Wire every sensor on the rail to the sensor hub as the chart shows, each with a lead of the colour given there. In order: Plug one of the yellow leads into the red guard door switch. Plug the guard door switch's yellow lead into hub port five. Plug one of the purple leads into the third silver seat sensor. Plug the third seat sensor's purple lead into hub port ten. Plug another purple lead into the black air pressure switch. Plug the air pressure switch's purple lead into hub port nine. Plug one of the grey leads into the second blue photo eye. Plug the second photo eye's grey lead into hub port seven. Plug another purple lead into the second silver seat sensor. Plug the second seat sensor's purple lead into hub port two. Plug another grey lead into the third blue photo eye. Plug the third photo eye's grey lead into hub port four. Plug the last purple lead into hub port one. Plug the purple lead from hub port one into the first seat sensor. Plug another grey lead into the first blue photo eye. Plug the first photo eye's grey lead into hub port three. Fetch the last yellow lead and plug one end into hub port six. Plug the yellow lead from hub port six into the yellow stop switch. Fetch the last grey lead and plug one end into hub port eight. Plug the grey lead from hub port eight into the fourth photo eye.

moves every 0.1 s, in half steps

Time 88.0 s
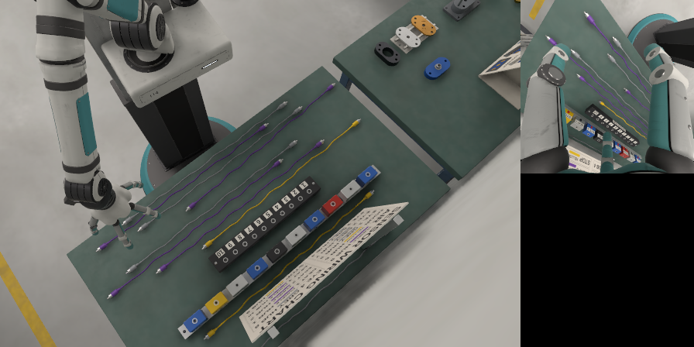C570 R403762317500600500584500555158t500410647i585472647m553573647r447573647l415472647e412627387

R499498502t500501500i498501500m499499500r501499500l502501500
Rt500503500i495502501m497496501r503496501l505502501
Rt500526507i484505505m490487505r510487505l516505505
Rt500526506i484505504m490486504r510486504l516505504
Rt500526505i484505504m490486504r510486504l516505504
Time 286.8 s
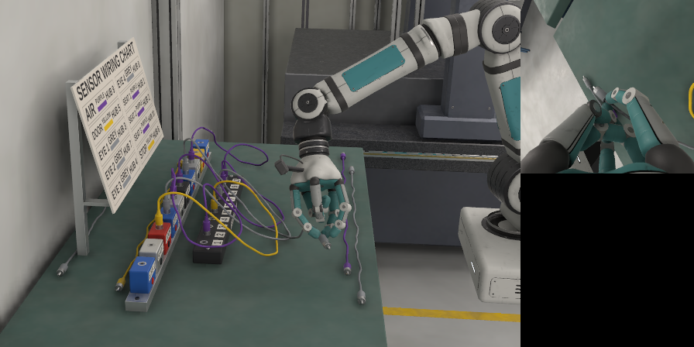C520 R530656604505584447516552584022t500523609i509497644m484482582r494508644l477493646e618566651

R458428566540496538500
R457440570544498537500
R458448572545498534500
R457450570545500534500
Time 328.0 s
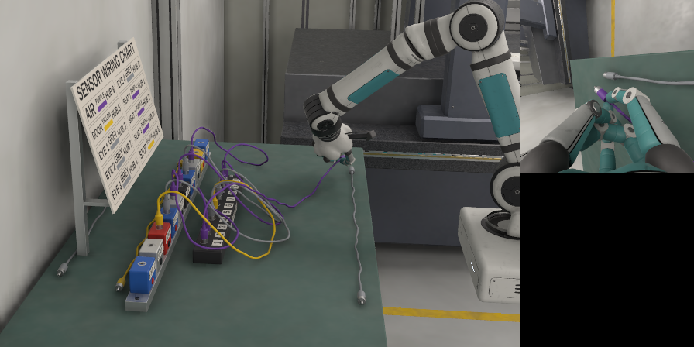C520 R553666741525569568417551479021t500523609i510498644m484482582r496508644l477492647e614568667

R474412426502494534500
R468428409500490535500
R463446398496490534500
R462458392489490533500
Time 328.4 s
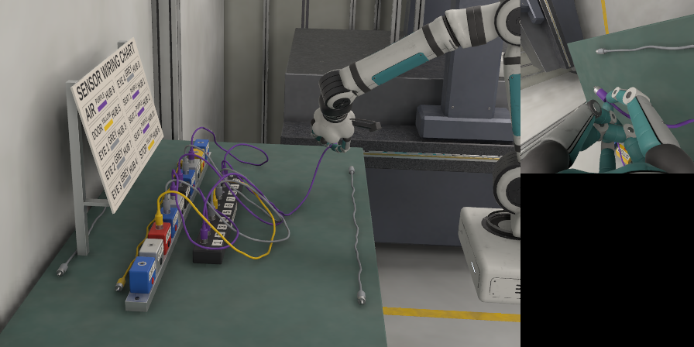C520 R546653723504573569409531474021t500523610i510498644m484482582r496508644l477492647e632563657

R461464390488490534500
R461466388484490535500
R461466388479492534500
R461466390477494534500
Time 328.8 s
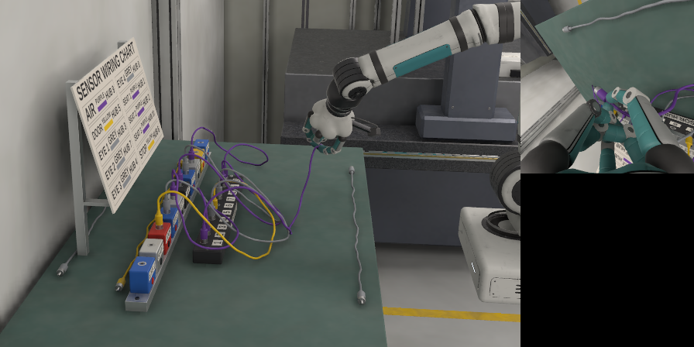C520 R536644695478578558406499465021t500523610i510498644m484482582r496508644l477492647e645562654

R459466390475496533500
R459468390471498532500
R457468391468498530500
R457466391468500528500
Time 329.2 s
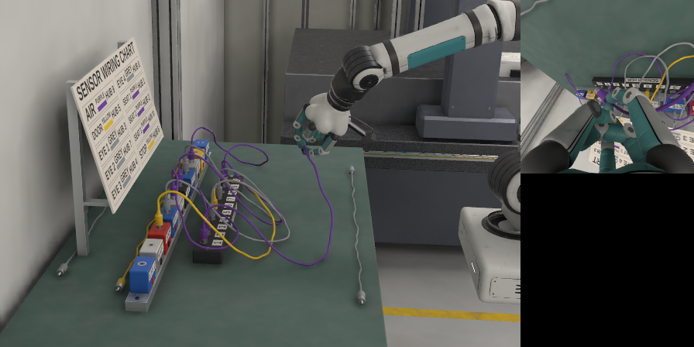C520 R526637670458581541410470467021t500523610i510497644m484482582r496508644l477492647e651562655

R457466391467500526500
R455466391464502523500
R450470393462504521500
R440472397463504519500
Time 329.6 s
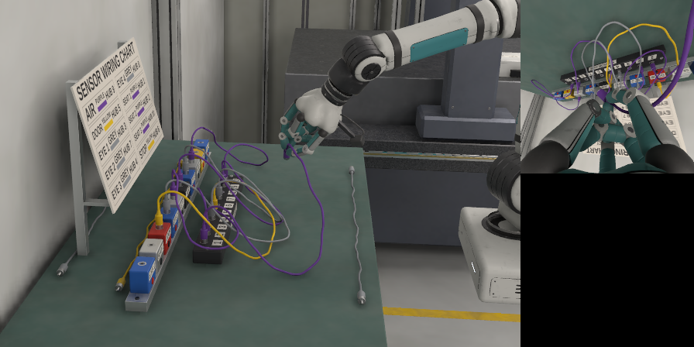C520 R517631649446581524416451478021t500523610i510497644m484482581r496508644l477492647e649562656

R428478404464506515500
R415484413464510513500
R404490424464514511500
R396494434465514508500
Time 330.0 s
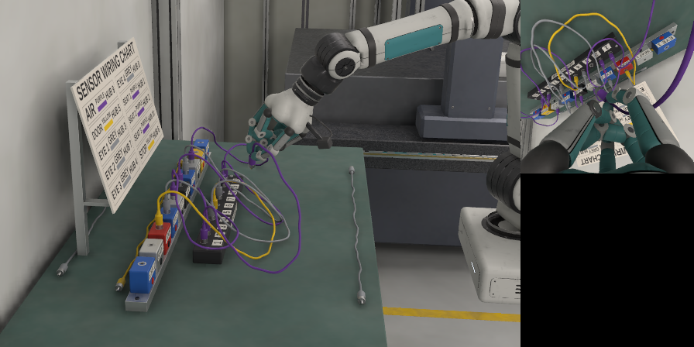C520 R496627627440579506421439502021t500523609i510497644m484482582r496508644l477492647e634562652

R389498442465514510500
R388500447467516510500
R388500447470514511500
R388502445470512511500
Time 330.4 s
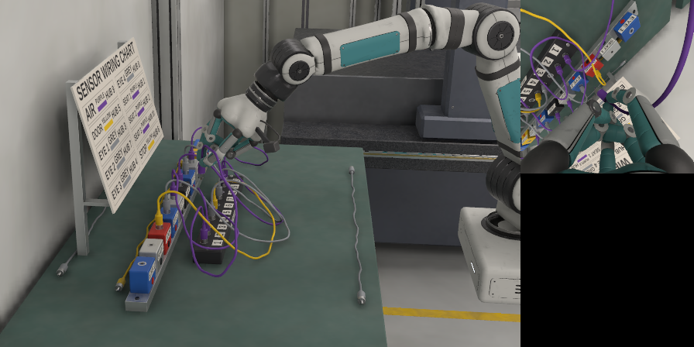C520 R475626615435576497425437522021t500523610i510497644m484482582r496508644l477492647e613568646

R388510447472512511500
R394526451475512508500
R412556459478510503500
R435582470483508498500
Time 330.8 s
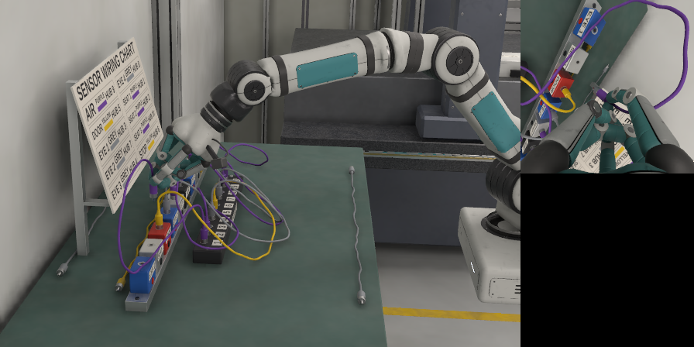C520 R453633604432572489430441540021t500523609i510497644m484482582r496508644l477492647e593579640

R463588484488506495500
R486580495494504493500
R497558503497502497500
R501540504
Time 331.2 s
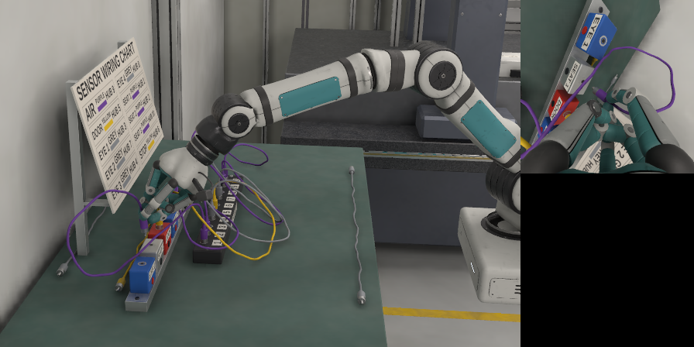C520 R448649601435575487429446546021t500523610i510497644m484482582r496508644l477492647e585586638

R503520503
R502508501
hold
hold
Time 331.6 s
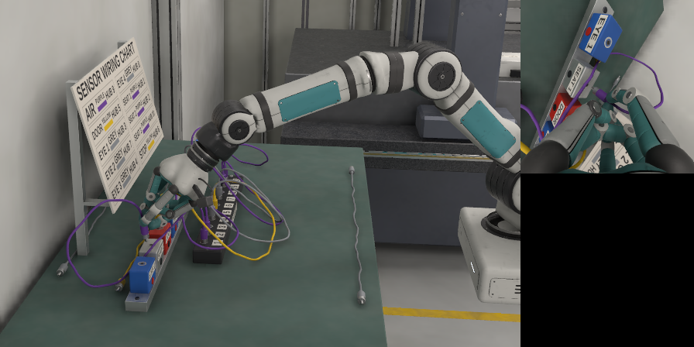C520 R448653601435574487429446546021t500523609i510497644m484482582r496508644l477492647e585586638

hold
hold
R509500504497500505500
R517502504495500512500
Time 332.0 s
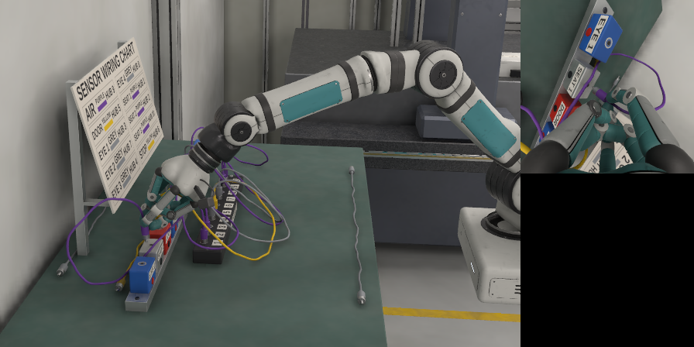C520 R448653601433573486431445547021t500523610i510497644m484482582r496508644l477492647e586585638

R521502503493500514500
R519502504493500512500
R511502504
R505500503499500502500
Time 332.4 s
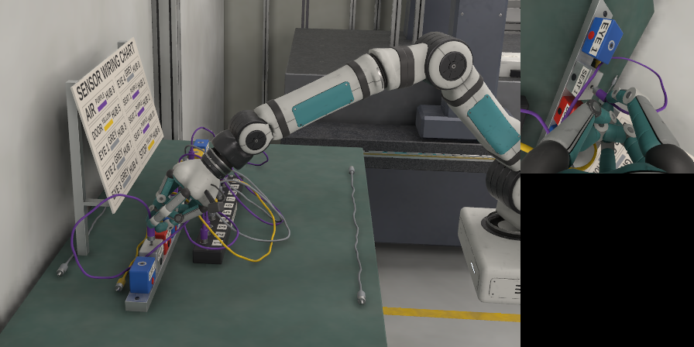C520 R451654602428567483435442549021t500523610i510497644m484482582r496508644l477492647e590581639

R502502501
R502504501
R504506501
R504508501
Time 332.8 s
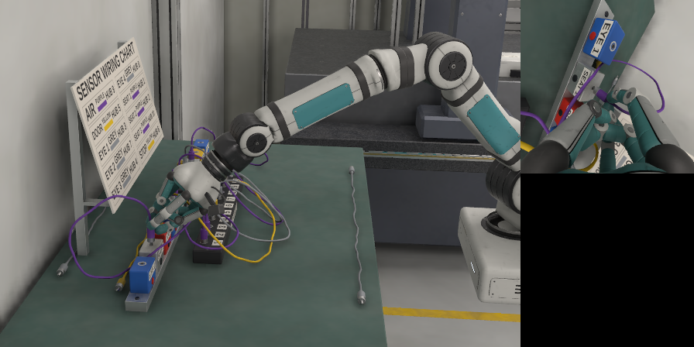C520 R451655602428567483435442549022t500523610i511498645m484482582r496509645l477492647e590581639

R505508503
R505512503
R505514503
R505514503
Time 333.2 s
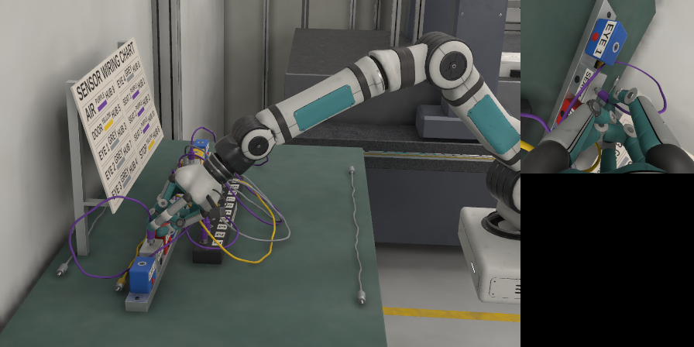C520 R452656602427566483435441549023t500523610i512500645m484482581r498511645l477492647e590581639

R505516503
R505518503
R504520501
R504522501
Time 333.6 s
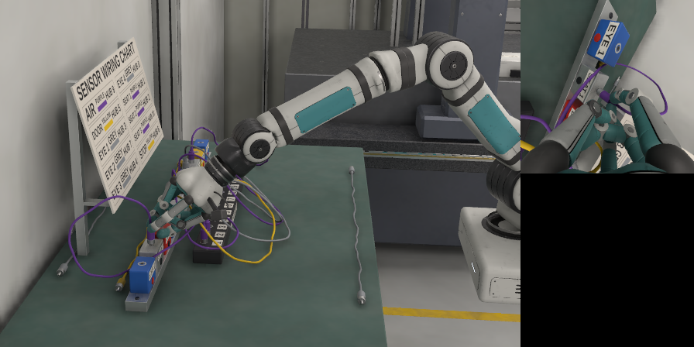C520 R452657602427566483436441549023t500523609i513502645m484482582r499512645l477492647e590581639

R505524503
R505526503
R505528503
R505524503
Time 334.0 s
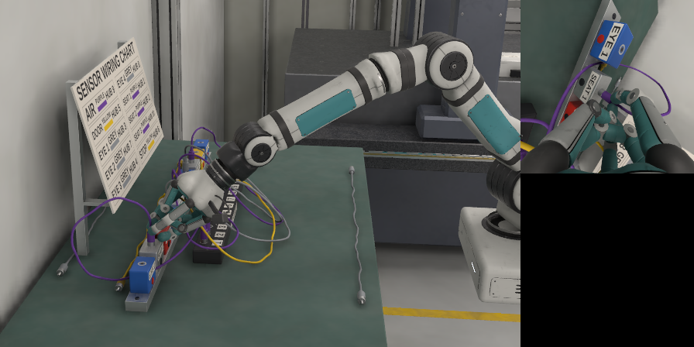C520 R453659602426566483436441549025t500523610i514503645m484482581r501514645l477492647e590581639

R505524503
hold
hold
R500518502l499500500
R496504501
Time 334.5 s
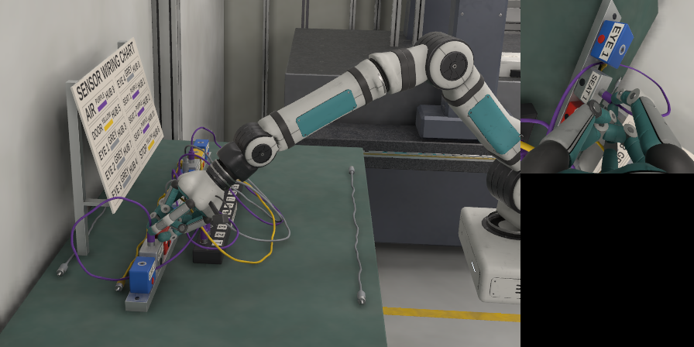C520 R453659602427566483436441549025t500523609i514503645m484482582r501514645l477493647e590581639

R490490500
R492490500r503490495
Ri493505495r506494495
hold
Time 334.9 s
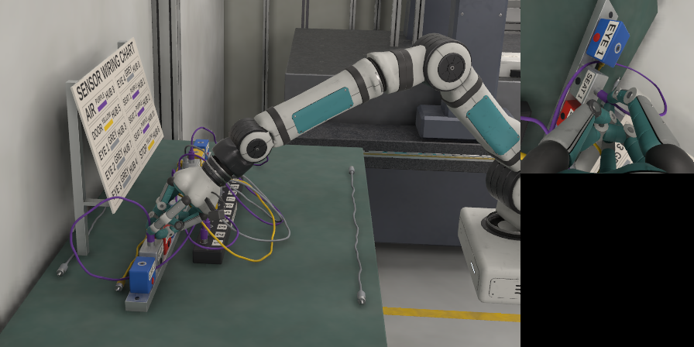C520 R451657602428567483435442549022t500523610i511499644m484482582r497510644l476493647e589582639

Ri494507496
Ri506498500r496505500
Ri506497500
Ri506497500r495505500
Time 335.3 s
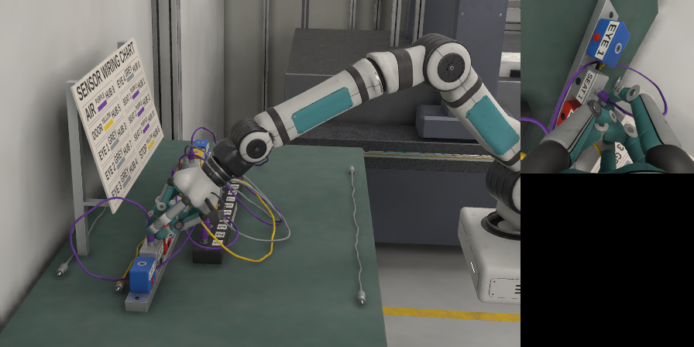C520 R451658602428567483435442549024t500523609i514498644m484482582r495513644l476493647e589582639

Rr496504501
Ri499499502r498500502
Ri496500501r500497502
Rr500496501
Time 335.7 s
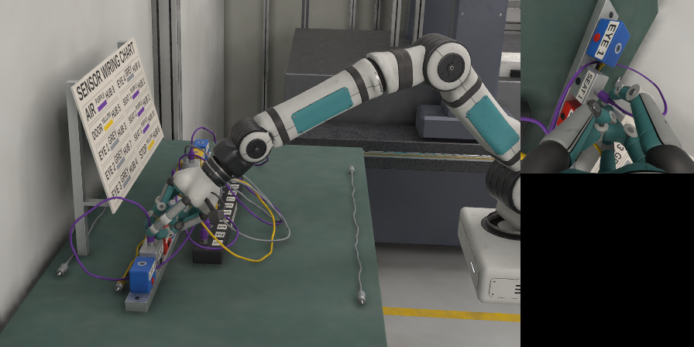C520 R451658602428567483435442549026t500523610i515496646m484482582r492514646l476493647e589582639

Ri497500501
Rr500498500
hold
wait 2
R527486508
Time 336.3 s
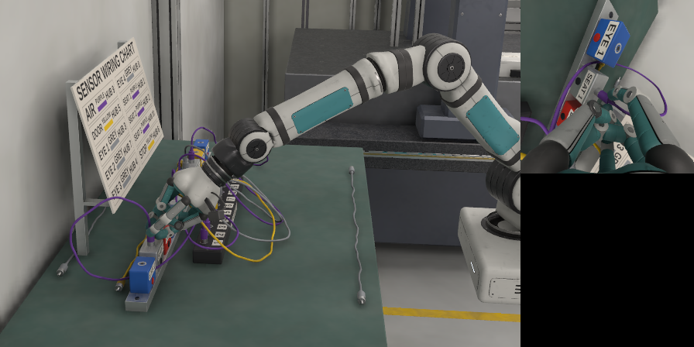C520 R451658602428567483435442549025t500523609i514496647m484482582r492512646l476493647e589582639

R554472512498502499500
R581450513484510494500
R600442513472520486500
R606454505464526478500
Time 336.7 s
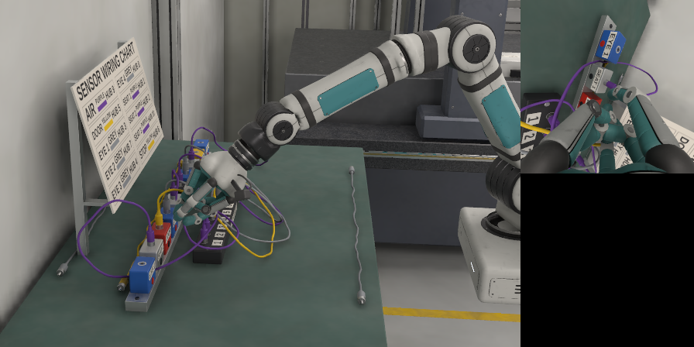C520 R467649604429568481437451560025t500523610i513496647m484482582r492511646l476493647e604572643

R604478496460528471500
R594494490459528467500
R586500490459528467500
R580502489461528466500
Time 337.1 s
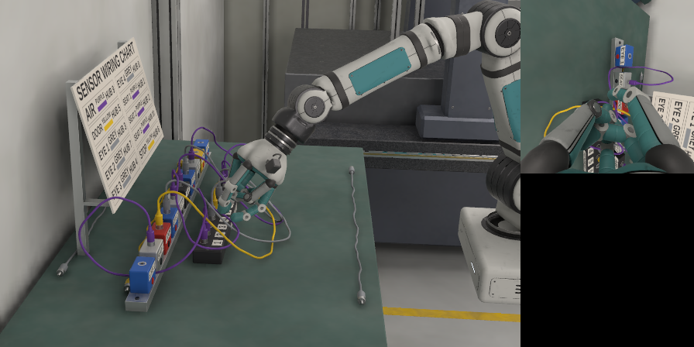C520 R488647602441576473445486582025t500523609i513496647m484482582r492511646l476493647e618566647

R576502490461528466500
R574502491461528464500
R572504491461528464500
R570504491463528464500
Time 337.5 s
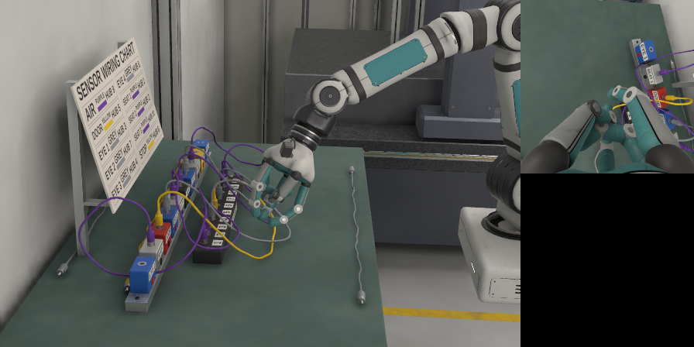C520 R505648599454580462465523591025t500523610i513496647m484482582r492511646l476493647e626564650

R570502491463528464500
R568504492462528462500
R568506494464526461500
R568510494466526461500
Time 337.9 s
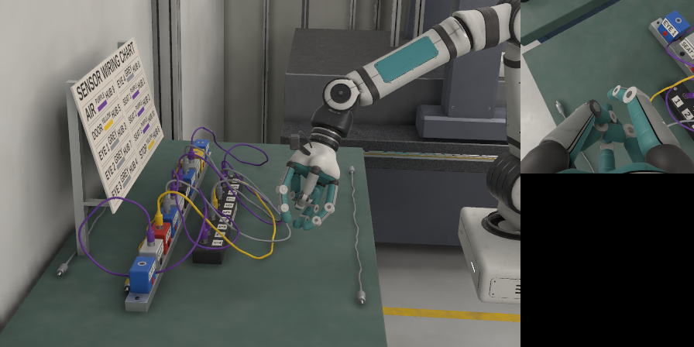C520 R520649597467579448495554584025t500523609i513496647m484482582r492511646l476493647e633563652

R570516491467526458500
R568524492469524458500
R567532494469524456500
R565542495473524455500
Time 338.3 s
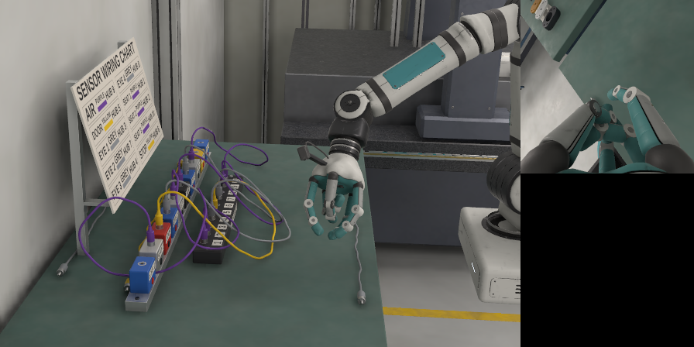C520 R536654594479573435530568566025t500523610i513496647m484482582r492511646l476493647e637562653

R562550493477520454500
R554554493482516459500
R544552496486512466500
R534542498492508477500
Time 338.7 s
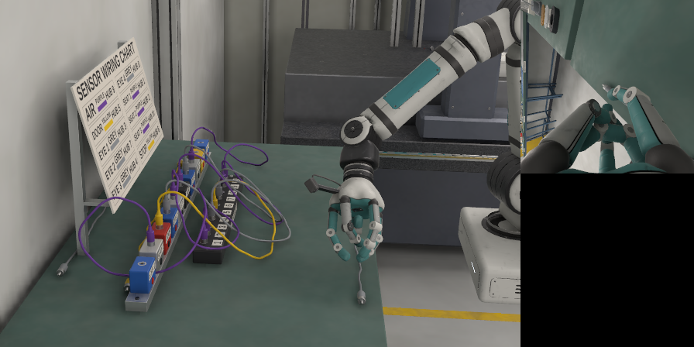C520 R548666592492567426559563551025t500523610i513496647m484482581r492511646l476493647e633563653

R522528499497504488500
R512514499
R506506501
hold
